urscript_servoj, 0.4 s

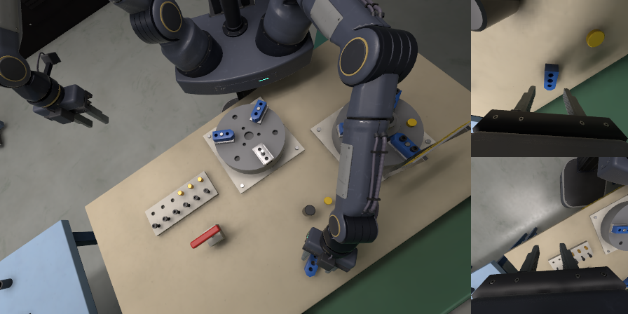R joints 27 -3 -4 111 -19 63 -23, 301 -417 293, 0 1 -100, 0 100 1, 41. L joints 1 77 6 44 -13 36 -31, 747 102 67, 40 -28 -87, 57 82 0, 56. Torso joints 589. Base. Camera 638 22 763, -31 -14 -94, 13 97 -19
servoj([0.4725, -0.0539, -0.0662, 1.9394, -0.3319, 1.0995, -0.4097]) # right
rq_move(160) # right
servoj([0.0202, 1.3403, 0.0969, 0.7765, -0.2199, 0.6211, -0.5466]) # left
rq_move(126) # left
set_torso([0.589])
set_base([0.000, 0.000, 0.0000])

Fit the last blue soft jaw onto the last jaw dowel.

servoj([0.0235, 1.3465, 0.0978, 0.7685, -0.2163, 0.6097, -0.5416]) # left
set_base([0.000, 0.000, 0.0001])
